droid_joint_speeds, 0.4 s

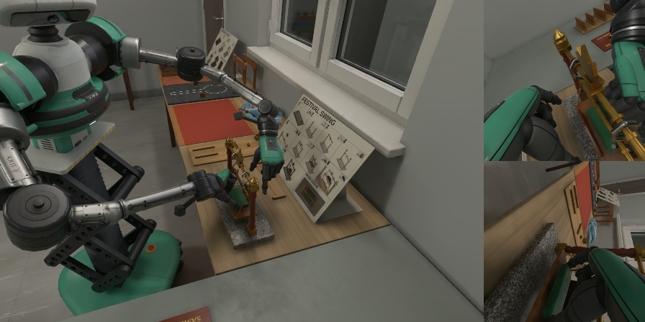R joints 61 41 -80 90 103 -34 -105, 523 -20 79, 58 29 -76, -45 89 0, 60, tips 15 -4 125, 15 97 126, 6 45 62, -10 43 56, -22 42 51. L joints 86 17 -97 49 126 -55 -42, 595 15 132, -24 -11 -97, -45 89 1, 71, tips 15 12 123, 15 -105 124, 6 -44 74, -10 -40 66, -21 -40 59. Torso joints 265. Base. Camera 643 -688 697, -12 81 -58, 99 15 1

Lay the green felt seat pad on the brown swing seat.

[-0.01, -0.01, 0.01, -0.03, 0.01, 0.00, -0.03, 0.53, 0.000, 0.000, 0.000, 0.000, 0.000, 0.000, 0.000, 0.000, 0.000, 0.000, 0.000, 0.000, 0.000, 0.000, 0.000, 0.00, 0.00, 0.00, -0.01, 0.00, 0.00, 0.00, 0.25, 0.000, 0.000, 0.000, 0.000, 0.000, 0.000, 0.000, 0.000, 0.000, 0.000, 0.000, 0.000, 0.000, 0.000, 0.000, 0.000, 0.000, 0.000, 0.000]
